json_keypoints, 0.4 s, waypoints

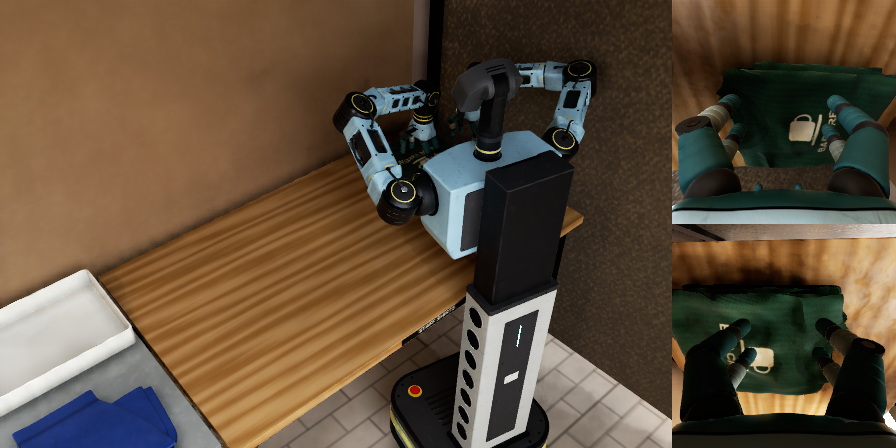R 485 -252 150, 5 1 -100, -97 -23 -5, 66, tips 19 -42 132, 19 41 132, -19 41 131, -19 -41 132. L 444 -50 165, 6 1 -100, 97 23 7, 90, tips 19 53 131, 19 -53 131, -19 -53 131, -19 54 131. Base. Camera -1074 893 1364, 71 -30 -64, -43 -90 -4
{"right": {"points": [478.9, -253.1, 269.9, 526.8, -241.9, 152.3, 443.0, -262.0, 147.9], "thumb": [18.9, -41.9, 131.6], "index": [18.6, 40.6, 131.6], "middle": [-18.6, 41.1, 131.5], "ring": [-18.6, -40.8, 131.6]}, "left": {"points": [436.5, -51.6, 285.1, 497.7, -37.0, 169.0, 390.8, -62.9, 161.7], "thumb": [18.5, 53.1, 131.1], "index": [18.6, -53.4, 130.9], "middle": [-18.6, -53.1, 130.8], "ring": [-18.6, 53.6, 131.1]}, "base": [0.0, 0.0, 0.000]}

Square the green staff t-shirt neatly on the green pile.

{"right": {"points": [488.1, -248.8, 286.0, 548.4, -235.2, 169.5, 442.1, -260.7, 163.0], "thumb": [18.9, -53.0, 130.7], "index": [18.6, 52.6, 131.6], "middle": [-18.6, 52.9, 131.5], "ring": [-18.6, -52.7, 131.6]}, "left": {"points": [434.7, -51.5, 284.9, 497.3, -37.2, 169.6, 390.9, -62.9, 161.0], "thumb": [18.5, 53.1, 130.6], "index": [18.6, -53.3, 130.7], "middle": [-18.6, -53.5, 130.7], "ring": [-18.6, 53.3, 130.5]}, "base": [0.3, -0.1, 0.000]}
